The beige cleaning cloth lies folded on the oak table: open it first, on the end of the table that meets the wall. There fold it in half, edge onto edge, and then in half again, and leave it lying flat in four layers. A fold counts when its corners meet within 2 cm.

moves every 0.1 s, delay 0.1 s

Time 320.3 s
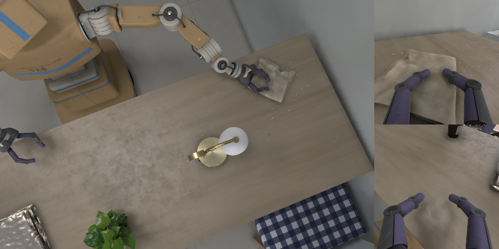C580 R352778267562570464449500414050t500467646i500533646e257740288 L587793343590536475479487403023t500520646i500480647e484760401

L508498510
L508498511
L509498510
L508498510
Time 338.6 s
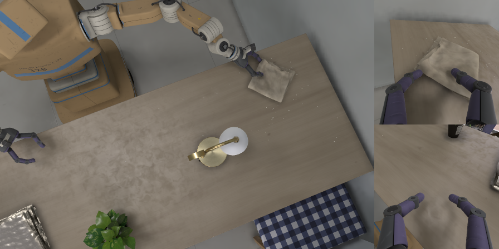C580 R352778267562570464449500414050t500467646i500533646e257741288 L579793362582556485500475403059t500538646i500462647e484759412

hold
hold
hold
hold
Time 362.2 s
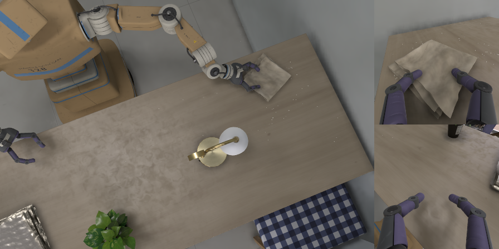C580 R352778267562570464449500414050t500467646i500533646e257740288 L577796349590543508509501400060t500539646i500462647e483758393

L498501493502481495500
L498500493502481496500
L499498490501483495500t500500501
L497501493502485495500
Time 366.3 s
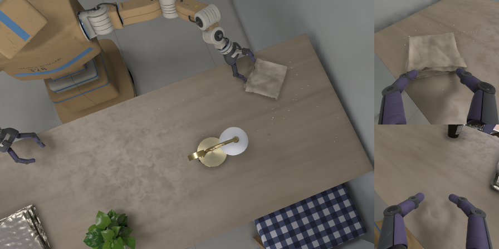C580 R352778267562570464449500414050t500467646i500533646e257740288 L564789359569566469459501409085t500551646i500450647e483761418

L495500501500499501500
hold
hold
hold
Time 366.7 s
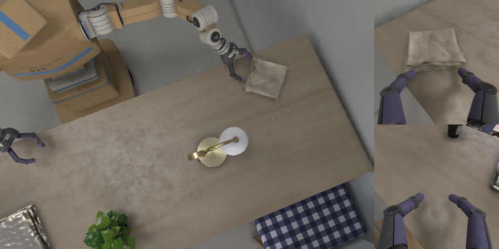C580 R352778267562570464449500414050t500467646i500533646e257740288 L562790359568567471460500408087t500552646i500448647e483761418

L508499500500502500500
L516502500501504500500
L518504500501504500500e500492489
L515504499501504499500e500488491
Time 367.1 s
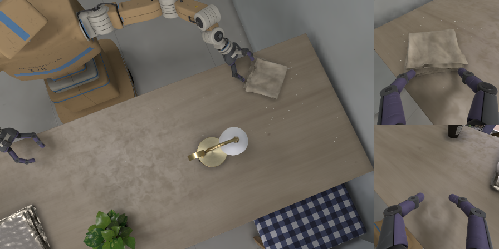C580 R352778267562570464449500414050t500467646i500533646e257740288 L567791359567568469457501410087t500552646i500448647e483759415

L512502501e498488494
L506503503e499494498
L502504503
L499505501
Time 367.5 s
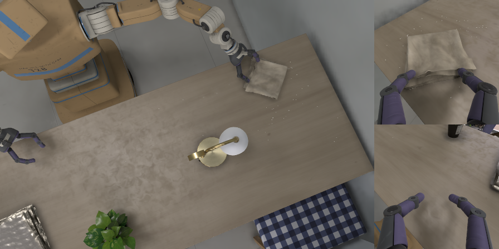C580 R352778267562570464449500414050t500467646i500533646e257740288 L571794359566567468455502411087t500552646i500448647e483756414

L499505500
hold
L498500501
hold
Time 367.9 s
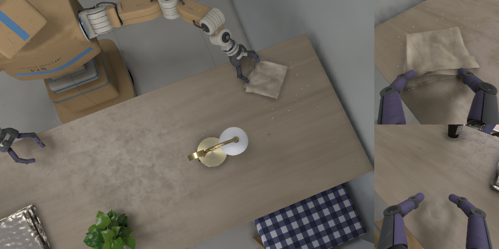C580 R352778267562570464449500414050t500467646i500533646e257740288 L571795359567567467455502411088t500552646i500448646e483757415

hold
hold
hold
hold
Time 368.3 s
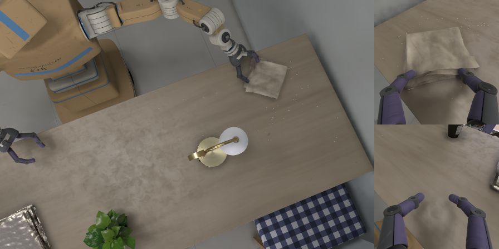C580 R352778267562570464449500414050t500467646i500533646e257740288 L571795359567567467455502411088t500552646i500448646e483757415

hold
hold
hold
Lt500501501
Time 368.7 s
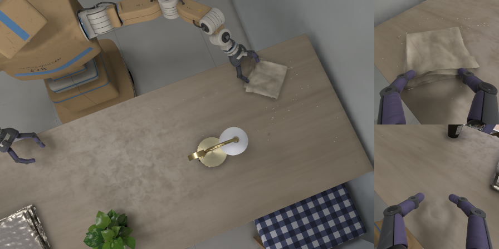C580 R352778267562570464449500414050t500467646i500533646e257740288 L571795359567567467455502411088t500552646i500448646e483757415

hold
hold
L499499501
hold
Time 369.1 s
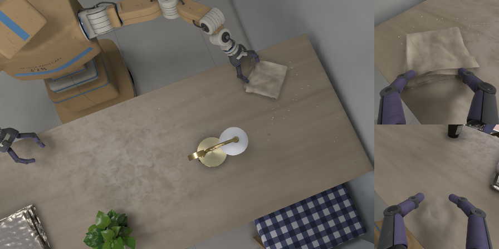C580 R352778267562570464449500414050t500467646i500533646e257740288 L571795359566567467455501411088t500553647i500448646e483757415

hold
Lt500500499
hold
hold
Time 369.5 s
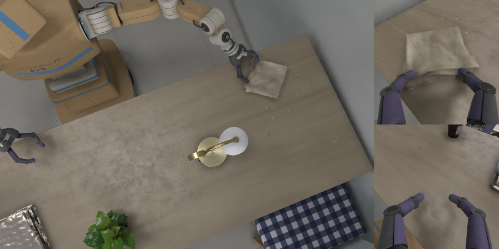C580 R352778267562570464449500414050t500467646i500533646e257740288 L571795359566567467455501411088t500553646i500448646e483757415

Li500500501
hold
hold
hold
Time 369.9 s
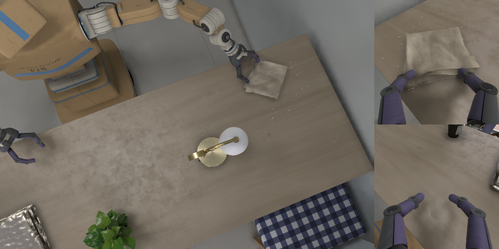C580 R352778267562570464449500414050t500467646i500533646e257740288 L571795359567567467455502411088t500553646i500448647e483757415

hold
hold
Lt500497501i500503500
Lt500493501i500508500
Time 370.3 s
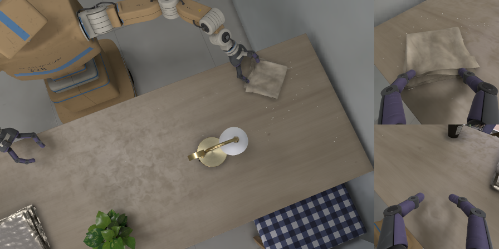C580 R352778267562570464449500414050t500467646i500533646e257740288 L571795359567567467455502411088t500553646i500448647e483757415

Lt500492500i500510500
Li500507500
L499500501i500503500
Lt500498500
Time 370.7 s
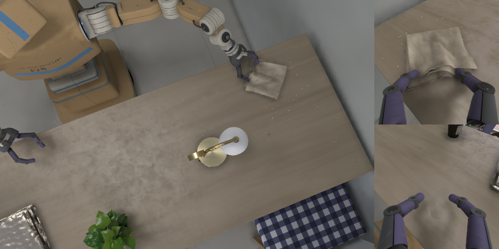C580 R352778267562570464449500414050t500467646i500533646e257740288 L571795359567567467455502411073t500546646i500456647e483757415

hold
L499501501t500498500
Lt500498500
hold
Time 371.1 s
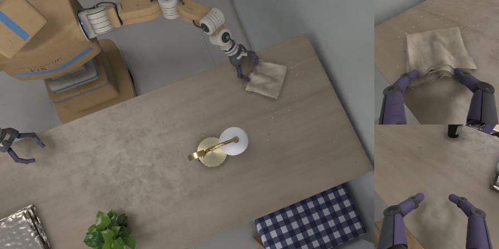C580 R352778267562570464449500414050t500467646i500533646e257740288 L571796359567567467455502411072t500544646i500455647e483757415

hold
hold
hold
hold
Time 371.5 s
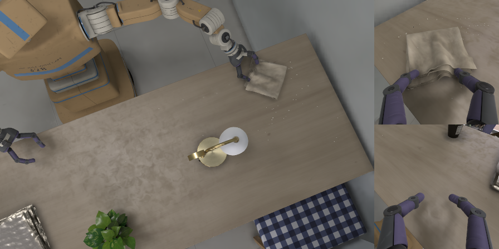C580 R352778267562570464449500414050t500467646i500533646e257740288 L571796359567567467455502411072t500544646i500455647e483757415

hold
Lt500502501i500498500
Lt500507501i500493500
Lt500511500i500490500
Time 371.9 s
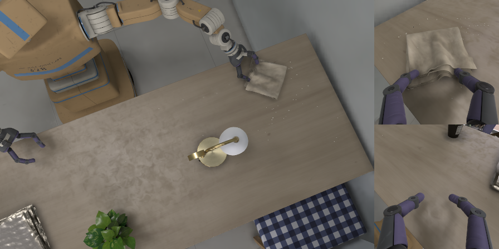C580 R352778267562570464449500414050t500467646i500533646e257740288 L571796359567567467455502411074t500545646i500455647e483757415

L499500502500500500500t500511499i500490499
Lt500509499i500492499
L498500501t500506499i500494499
Li500494500
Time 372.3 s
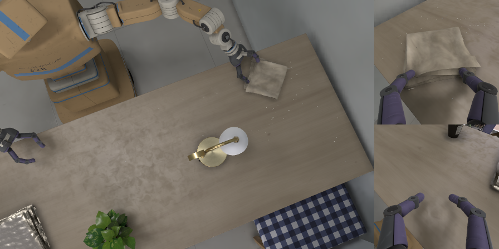C580 R352778267562570464449500414050t500467646i500533646e257740288 L572796359567567467455501411093t500556646i500446646e483758415

Lt500504500i500495500
L499500501t500504500
hold
hold
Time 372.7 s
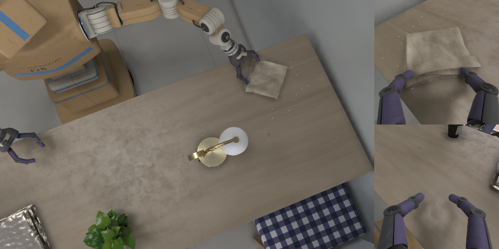C580 R352778267562570464449500414050t500467646i500533646e257740288 L571796359567567467455501411098t500558646i500443647e483758415

Lt500502500
hold
Li500498500
Lt500498500i500503500
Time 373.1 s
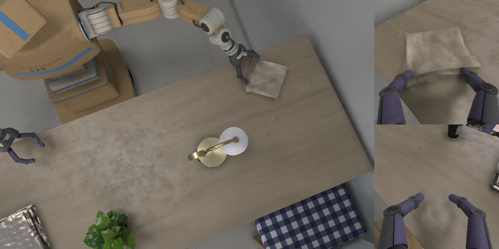C580 R352778267562570464449500414050t500467646i500533646e257740288 L571796359567567467455501411098t500558646i500443647e483758415

Lt500493501i500509501
Lt500492501i500511501
hold
Lt500496500i500505500
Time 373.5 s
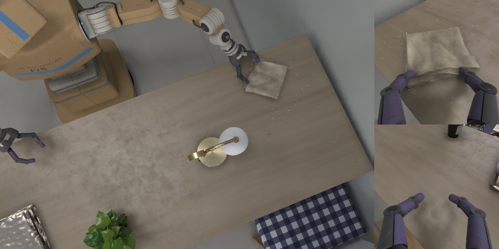C580 R352778267562570464449500414050t500467646i500533646e257740288 L571796359567567467455501411084t500552647i500451647e483758415

Li500502500
Li500501500
Lt500498500
hold
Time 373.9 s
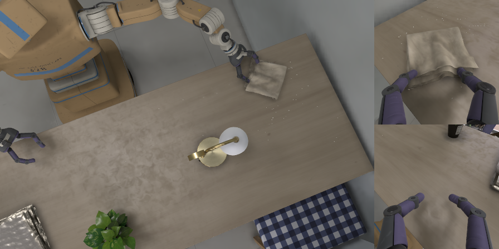C580 R352778267562570464449500414050t500467646i500533646e257740288 L571796359567567467455501411082t500550646i500452647e483758415

hold
L499498501500500500500
hold
hold
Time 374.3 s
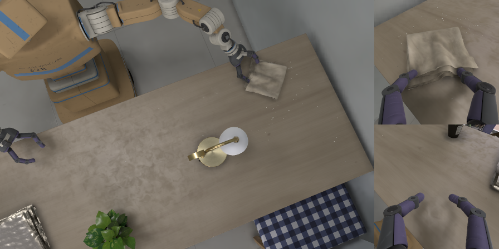C580 R352778267562570464449500414050t500467646i500533646e257740288 L571795359567567467455501411081t500549646i500452647e483758415

hold
L499498501
hold
hold
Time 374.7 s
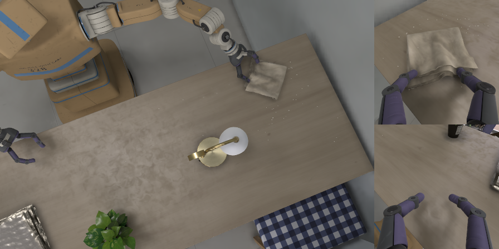C580 R352778267562570464449500414050t500467646i500533646e257740288 L572795359567567467455501411081t500549646i500452647e483758415

L498498500
hold
L499498501
hold
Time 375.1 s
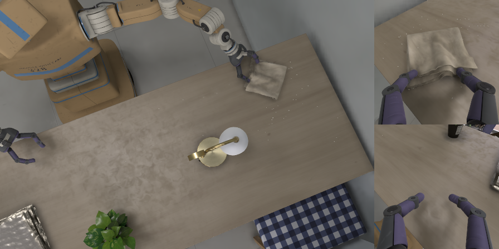C580 R352778267562570464449500414050t500467646i500533646e257740288 L571795359567567467455501411080t500549646i500452647e483758415

hold
hold
Li500499500
Lt500505500i500495500
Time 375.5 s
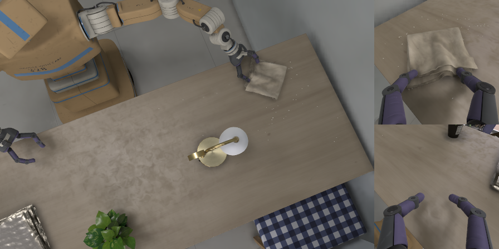C580 R352778267562570464449500414050t500467646i500533646e257740288 L572795359567567467455501411080t500549646i500452647e483757415

Lt500511500i500489500
Lt500513499i500487499
Lt500510499i500489499
Lt500507499i500492499
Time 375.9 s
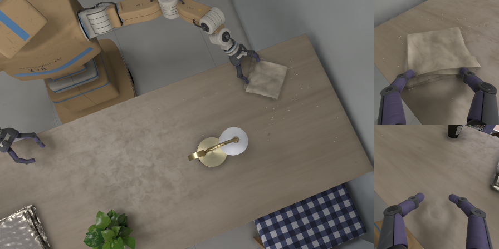C580 R352778267562570464449500414050t500467646i500533646e257740288 L572795359567567467455501411102t500560646i500441647e483757415

Li500495499
hold
Li500501500
Li500502501
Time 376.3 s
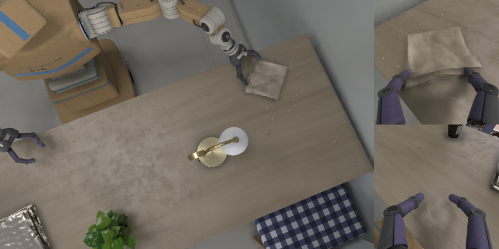C580 R352778267562570464449500414050t500467646i500533646e257740288 L572795359567567467455501411113t500565646i500435646e483757415

hold
hold
L498495500t500495501i500507501
L497490500t500490502i500512502
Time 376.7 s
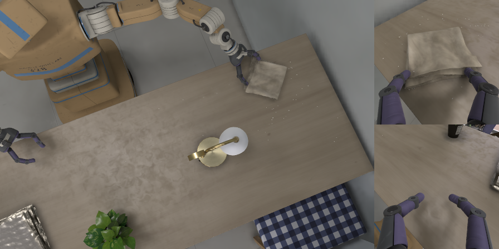C580 R352778267562570464449500414050t500467646i500533646e257740288 L572795359567567467455501411111t500565645i500437647e483757415

L494486500
L487488501500498500500
L481492501500496500500t500506499i500492498
L477494501500495500500i500490498
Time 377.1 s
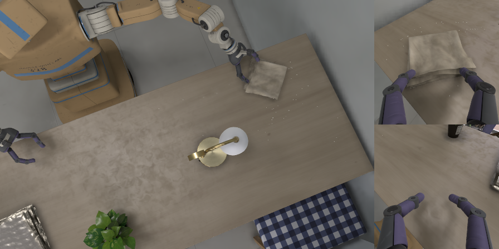C580 R352778267562570464449500414050t500467646i500533646e257740288 L568792359567567468456501410092t500556647i500448649e483758417

L480495500499496501500t500505499
L488497500
hold
hold
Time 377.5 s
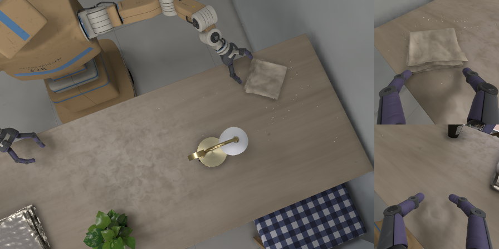C580 R352778267562570464449500414050t500467646i500533646e257740288 L562790359568567470460500408107t500562646i500438647e482759419

L499498501
hold
hold
hold
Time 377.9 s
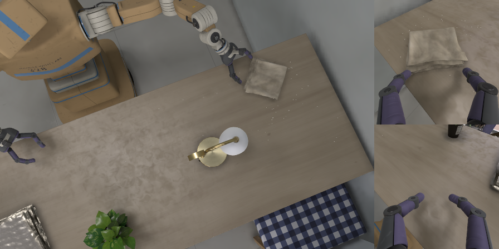C580 R352778267562570464449500414050t500467646i500533646e257740288 L562791359568567471460500408107t500562646i500438647e482759419

hold
hold
hold
hold
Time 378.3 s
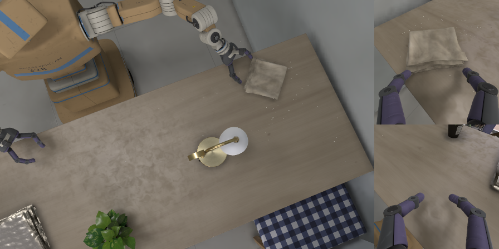C580 R352778267562570464449500414050t500467646i500533646e257740288 L562791359568567470460500408107t500562646i500438647e482759419

hold
hold
hold
hold
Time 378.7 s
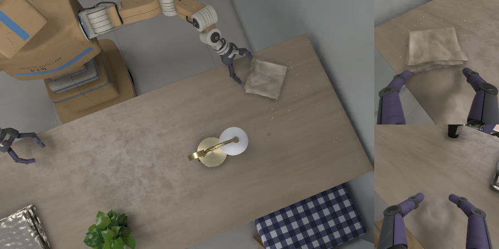C580 R352778267562570464449500414050t500467646i500533646e257740288 L562791359568567470460500408107t500562646i500438647e482759419

hold
hold
hold
L494498487
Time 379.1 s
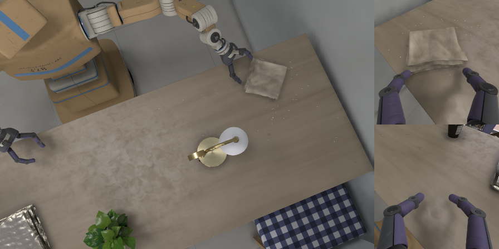C580 R352778267562570464449500414050t500467646i500533646e257740288 L562791359568567470460500408107t500562646i500438647e482759419

L489498474
L487498467
L487497467
L487497468
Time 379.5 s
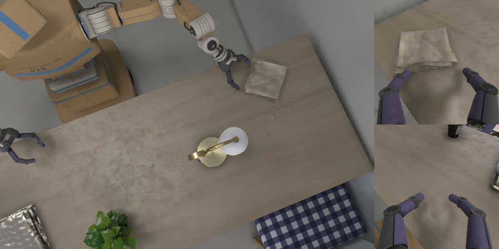C580 R352778267562570464449500414050t500467646i500533646e257740288 L558791347568567471460500408107t500562646i500438647e483754412

L488498469
L492498481
hold
hold
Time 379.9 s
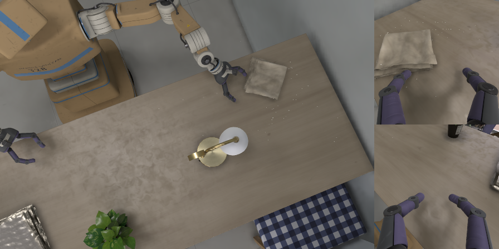C580 R352778267562570464449500414050t500467646i500533646e257740288 L555791338568567471460500408107t500562646i500438647e483751406

hold
Lt500492500i500505500
L499498500501500499500t500486500i500511500
L500498500i500512500
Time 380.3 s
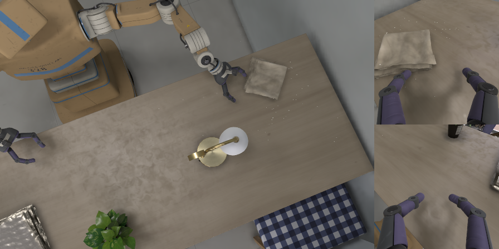C580 R352778267562570464449500414050t500467646i500533646e257740288 L555790338568567471460500408100t500558646i500441647e483751406

L500498500502500499500i500511500
L501498500502501499500i500512500
L501499500502501499500t500497500i500512500
L502499499502500499500t500494500i500512500
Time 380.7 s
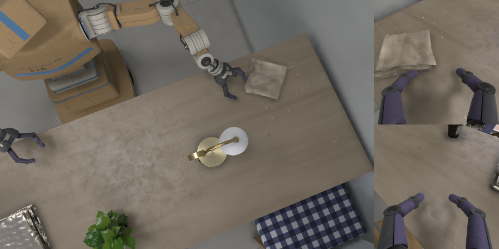C580 R352778267562570464449500414050t500467646i500533646e257740288 L556791338569567472459503409076t500548646i500456647e483751404

L502498499502500499500t500492500i500512500
L502498499503501498500t500492500i500512500
L503499499504501498500t500489500i500512500
L503499499504500498500t500488500i500512500
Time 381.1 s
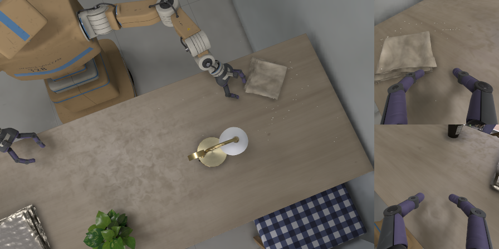C580 R352778267562570464449500414050t500467646i500533646e257740288 L558791337570567474459508409048t500537646i500472647e483750402

L503498499503501498500t500488500i500513500
L503498499503501498500t500487500i500506500
L503499499504501498500t500487500i500506500
L503499498504501498500t500498499i500505499
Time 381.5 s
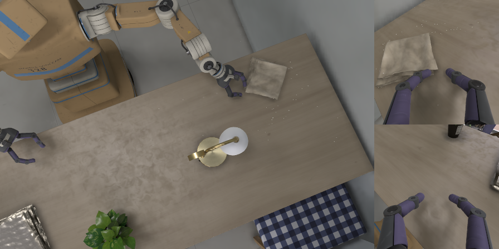C580 R352778267562570464449500414050t500467646i500533646e257740288 L559791337571566477458513410024t500523646i500482647e482749399

L504499499504500498500t500496498i500511497
L504498499504500498500t500497499i500503499
L503498498504501497500t500493499i500504498
L503498499503501497500t500493499i500505498
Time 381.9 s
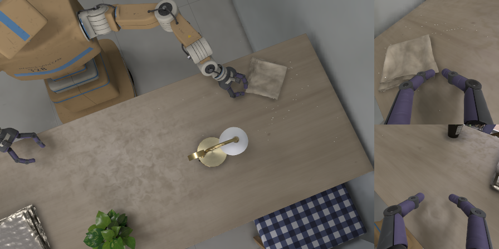C580 R352778267562570464449500414050t500467646i500533646e257740288 L562791336573566480458520411011t500517645i500489645e482748395

L503499499503501498500t500502501i500498501
L503499499504500498500t500502501i500494502
L503499499504500498500t500502501
L502498499503501498500
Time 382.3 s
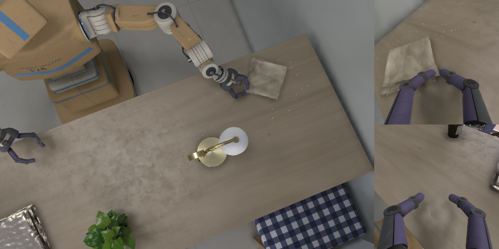C580 R352778267562570464449500414050t500467646i500533646e257740288 L563792335574565483458526413011t500515645i500488646e481748392

L502498499502501499500
L502498499502500499500
L501498499503500499500
L500498500
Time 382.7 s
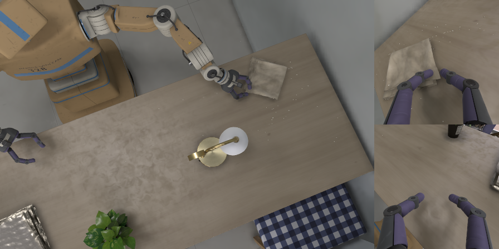C580 R352778267562570464449500414050t500467646i500533646e257740288 L565792334575564485458529414013t500515646i500486646e480747389

L500499501501500499500
L500499500501500499500
hold
hold
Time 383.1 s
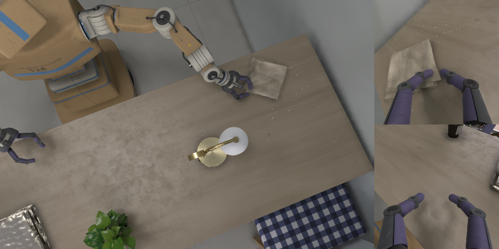C580 R352778267562570464449500414050t500467646i500533646e257740288 L566792334576564486458532415013t500515646i500486646e480748388

hold
hold
hold
L499498502
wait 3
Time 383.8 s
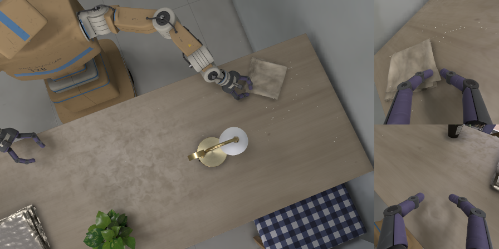C580 R352778267562570464449500414050t500467646i500533646e257740288 L566792334576564486458532415013t500515646i500486646e480748388

L499500501
L499503501
L500504501499500500500
L500504501
hold
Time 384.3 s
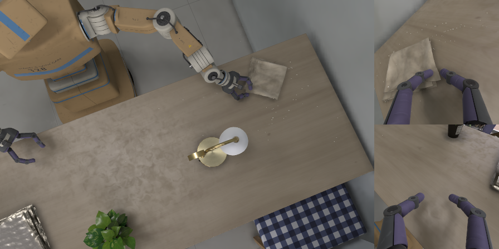C580 R352778267562570464449500414050t500467646i500533646e257740288 L566794334576564486458531415013t500515646i500486646e481749388

L499500502
L499499503
L500499504
L500498504
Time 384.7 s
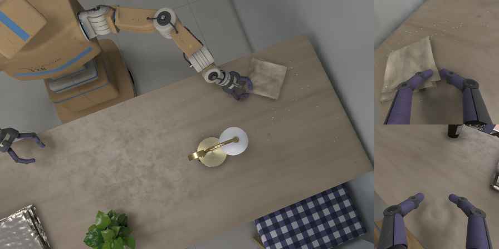C580 R352778267562570464449500414050t500467646i500533646e257740288 L566795335576564486458531415013t500515646i500486646e481749389

L499497504
L499497503
L499498503t500497499i500505498
L500498504t500494498i500509497
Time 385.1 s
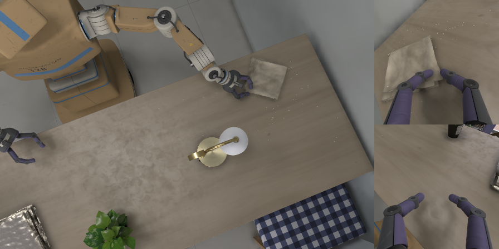C580 R352778267562570464449500414050t500467646i500533646e257740288 L567795336576564485458531415013t500515646i500486646e481749390

L500498504
L499498504
L499498503i500501500
L499498503t500501501i500498501
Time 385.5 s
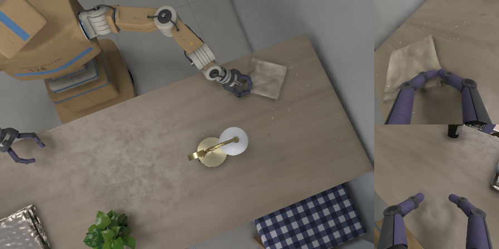C580 R352778267562570464449500414050t500467646i500533646e257740288 L567795337576564486458531415000t500510644i500494643e481749391

Li500497502
Lt500502502i500497502
Lt500501501
hold
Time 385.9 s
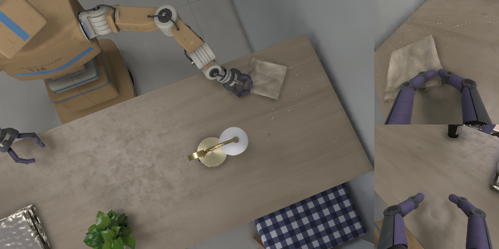C580 R352778267562570464449500414050t500467646i500533646e257740288 L567795338576564486458531415004t500511645i500491645e482749392

hold
hold
hold
hold
